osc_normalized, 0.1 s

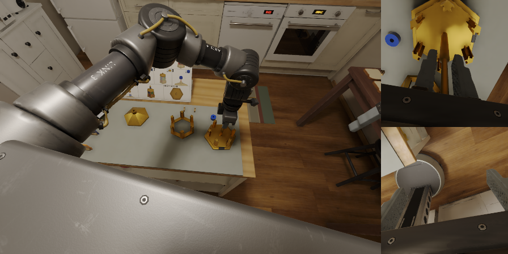R 404 -378 398, 0 0 -100, 0 -100 0, 110. L 502 -35 146, 0 0 -100, -99 -12 0, 22. Base. Head 15 59. Camera 115 17 717, 49 13 -86, 26 -97 0

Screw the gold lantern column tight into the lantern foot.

[0.000, 0.000, 0.000, 0.000, 0.000, 0.000, -1.00, -0.001, 0.003, 0.000, 0.000, 0.001, 0.320, 0.60, 0.000, 0.000, 0.000, 0.000, 0.000]
